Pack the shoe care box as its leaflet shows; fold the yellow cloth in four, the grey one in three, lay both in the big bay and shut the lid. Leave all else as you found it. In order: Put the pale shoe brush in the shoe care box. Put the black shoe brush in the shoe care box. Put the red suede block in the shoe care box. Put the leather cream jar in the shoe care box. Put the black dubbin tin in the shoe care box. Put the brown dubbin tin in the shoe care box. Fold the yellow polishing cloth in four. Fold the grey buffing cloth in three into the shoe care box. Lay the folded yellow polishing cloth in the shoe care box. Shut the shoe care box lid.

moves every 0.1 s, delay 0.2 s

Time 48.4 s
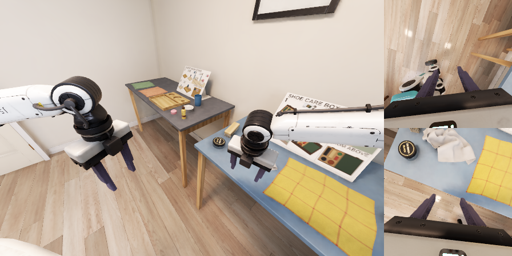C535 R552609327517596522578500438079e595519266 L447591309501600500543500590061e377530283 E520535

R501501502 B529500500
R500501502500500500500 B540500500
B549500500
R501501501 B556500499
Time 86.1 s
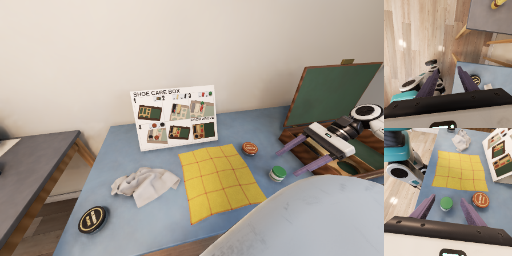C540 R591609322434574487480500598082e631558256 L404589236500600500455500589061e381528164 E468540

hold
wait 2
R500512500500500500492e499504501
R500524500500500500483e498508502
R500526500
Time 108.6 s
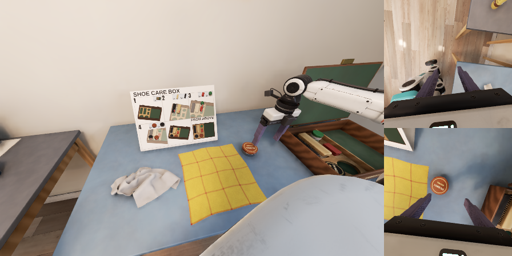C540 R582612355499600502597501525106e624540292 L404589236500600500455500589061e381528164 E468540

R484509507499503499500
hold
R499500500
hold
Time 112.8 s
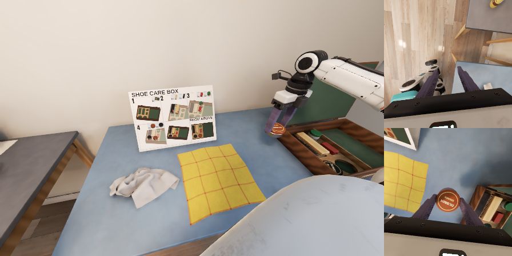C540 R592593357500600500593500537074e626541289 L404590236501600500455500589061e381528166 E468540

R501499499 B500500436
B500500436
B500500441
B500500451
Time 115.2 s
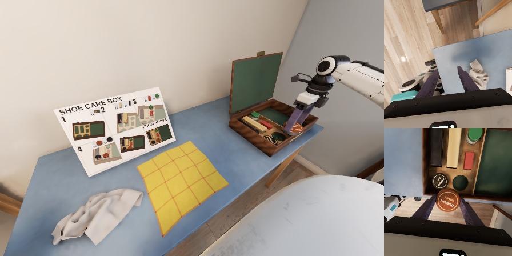C540 R621598367500600500587500549074e623540294 L404590236500600500455500589061e381528164 E468540

R506506525
R503515522501498500500
R502525517
R501526510
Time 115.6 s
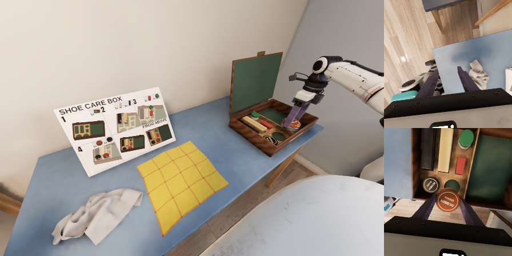C540 R624601376500600499585501552074e617539302 L404590236500600500455500589061e381528164 E468540

R500521504
R500511500
hold
hold
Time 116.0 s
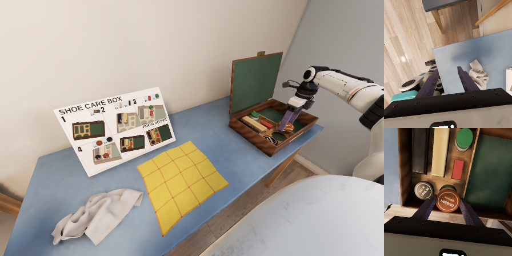C540 R625612381500600500585500553074e613541307 L404590236500600500455500589061e381528164 E468540

hold
R500508500
R500517500
R501521500
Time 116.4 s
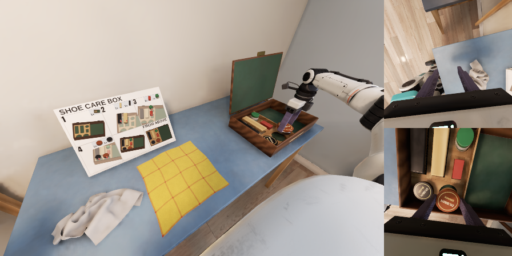C540 R625612381500600500585500553074e613541307 L404590236500600500455500589061e381528164 E468540

R501520501
R500516500
R500512500
R500510500
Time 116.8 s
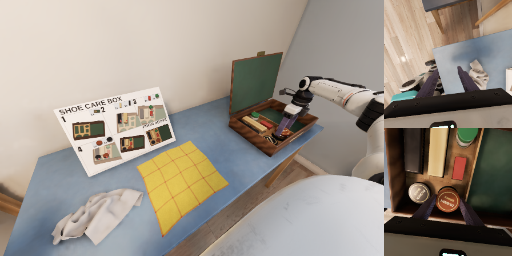C540 R625621381500600500585500553074e612543308 L404590236500600500455500589061e381528164 E468540

R500509500
hold
R500501500
hold
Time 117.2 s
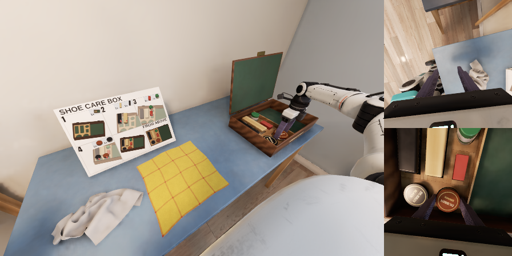C540 R625626381500600500585500553074e612544309 L404590236500600500455500589061e381528164 E468540

hold
R500500500500500499510 L506504509
R500498500500500499507 L514508519500499500497
R500488500 L522512529
R500476500 L526514535501499500500
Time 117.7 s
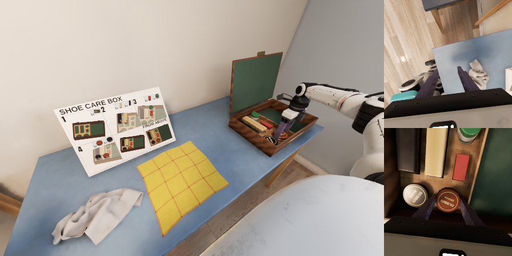C540 R625626381501600500585499553074e612544309 L406591239500600500455500589061e380524170 E468540

R500465500 L525514533501499500500
R498459498500499501500 L522512529501498499500
R490460491499495501500 L521511528
R479466482499489500494 L521512528501499499500
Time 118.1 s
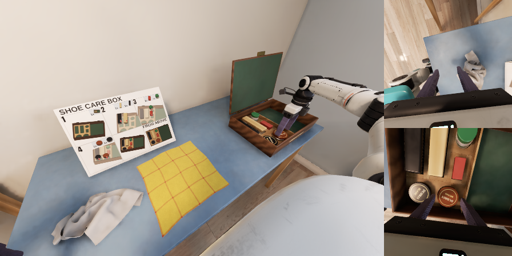C540 R625614381500600501585499553081e614541306 L416597252499600499453501588058e379514192 E468540

R467479474500483500500 L520511528501499500500
R459491469500480500497 L520511527501499500500
R461497471499481500500e512503481 L520511528e511497537
R465499476498483501497e507505489 L520511529501499499500e513498536
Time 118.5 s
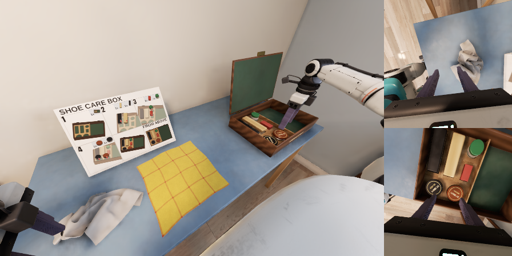C540 R614601373501600501573499569072e622539296 L425602265500600499451501587058e383512210 E468540

R467501480498485501500 L521511528
R468502481499485501497 L520511527501499500497
R465502482499484501500 L520512527501499500497
R463503482499484501500 L520512527501498500500
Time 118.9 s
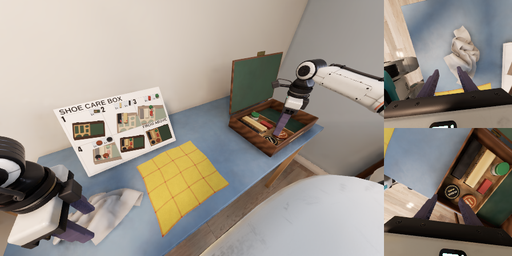C540 R598601362501600501553499585066e624540291 L435607277500600499450501587058e389513227 E468540

R466503485499485501500 L520511528
R469503487499487501495 L520511527501499500500
R465505487499486501500 L520511527
R460507487500484500500 L521512528501499500500e523509527
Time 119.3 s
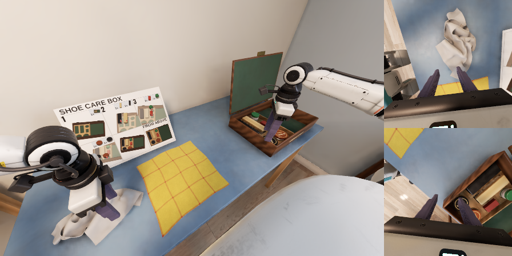C540 R583602355500600501532499595061e624540292 L444612289500600499448501585055e397517241 E468540

R463507489500485500500 L524513532e528510529
R468506491499487501496 L525514535501499500500
R466508493499487501500 L521512529501498500500
R461509493500485500500 L515508520
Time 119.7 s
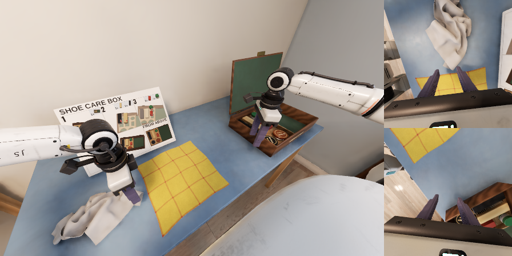C540 R567605350501600500510499600057e620540298 L454618303500600499447500585055e409522254 E468540

R460509493500485500500 L507504510
R462510494500486501500
R465510496500487501500
R467510497500488500500e480499521
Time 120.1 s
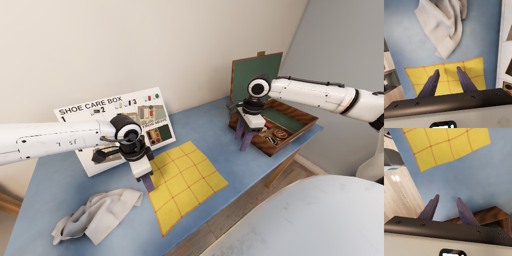C540 R552608347501600500490500600057e615540306 L459621310500600499445500584055e414525258 E468540

R460512498500486500500e474499525
R452515498500484501500e465502528
R451517499500483501500e461504527
R454516500500484500500
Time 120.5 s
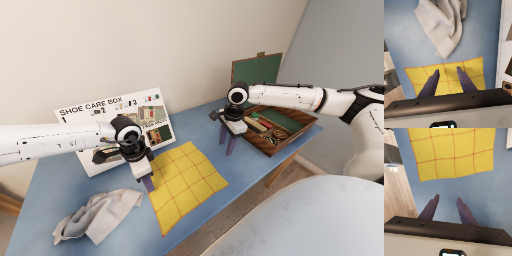C540 R533614346501600500466500594057e600541319 L459622310500600500445500584055e414525258 E468540

R464513500500488500500
R476509500501492501500
R488504500
R497501500500499501500
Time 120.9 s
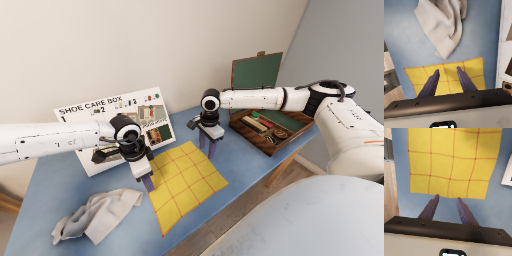C540 R515620345501600500447501585057e586543327 L459621310500600500445500584055e414525257 E468540

hold
hold
hold
hold
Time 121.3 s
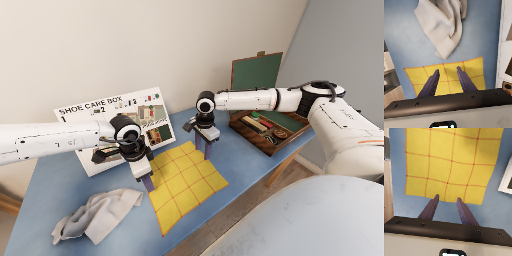C540 R513621345500600500445500584057e585543327 L459621310500600500445500584055e414525257 E468540

R501507497500500500497 L503507497
R502514494500500500495 L507514494500500500497
R503519493 L508518493
R502520494 L506520495
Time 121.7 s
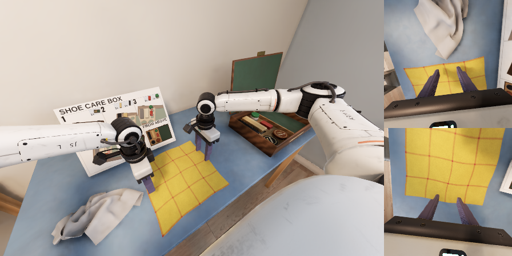C540 R514624344500600500445500584057e586544327 L461624309500600500445500584055e414526258 E468540

R501518497 L503519497
R500513499 L501514499
R500507500 L500507499
R500503500500500500490 L500503500500500500490
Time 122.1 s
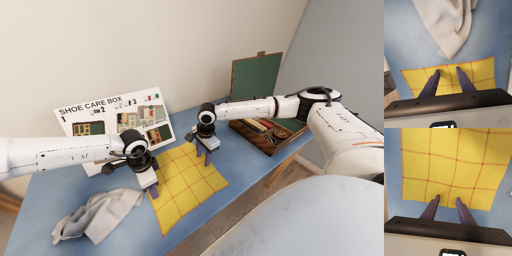C540 R514632343500600500445500584052e586547327 L462632307500600500445500584052e415530259 E468540

R501503501500500500490 L500503500499500500490
R501503501500500500490 L500503501500500500490
R502503501500500500490 L501503501500500500490
R502503501500500500490 L501503501500500500490
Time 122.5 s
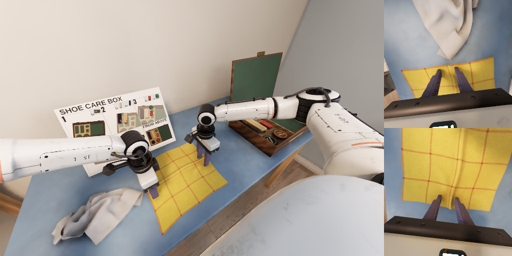C540 R514632343500600500445500584042e586547327 L462632308500600500445500584034e416531260 E468540

R502503502 L501503501500500500490
R502503502500500500490 L501503501500500500490
R502503502500500500490 L501503501500500500490
R503503501500500499490 L501503500499500500493
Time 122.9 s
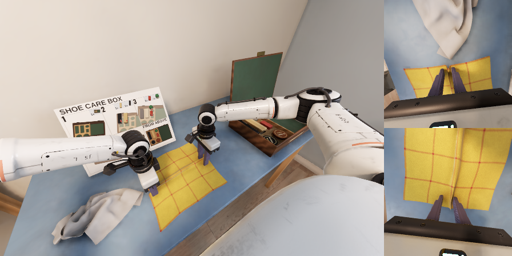C540 R514632343500600500445500584032e586547327 L463632308500600500445499584015e416531260 E468540

R502503501500500499490 L501503500499501499493
R502503501500500500490
R502503501500500500493 L500504499500500500500
R502503501500500500494
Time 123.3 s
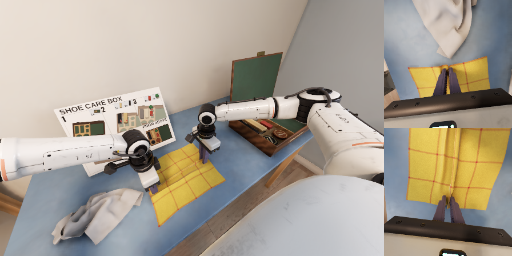C540 R515632343500600500445500584013e586547327 L463631308500600500446500584008e416531260 E468540

hold
hold
R504493497 L502494496
R506482493 L504483492
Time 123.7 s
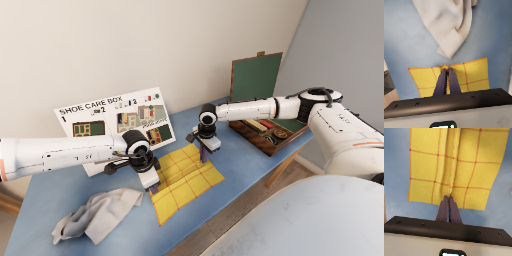C540 R515632343499600500445499584006e587547327 L463631308500600500445500584008e416531260 E468540

R507469489500500499495 L506470488
R509461485e512484495 L509461485
R510457484 L509457484
R510456484 L510456484
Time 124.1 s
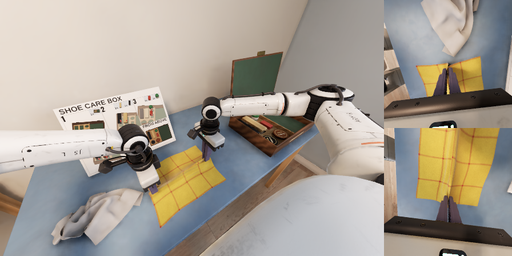C540 R518619338500600500445500584004e591542325 L466619303500600500445500584007e414522257 E468540

R510456484 L510456483e500471489
R509458485 L508458485e500473488
R504470493 L503470494499500500495
R497486505 L497486505
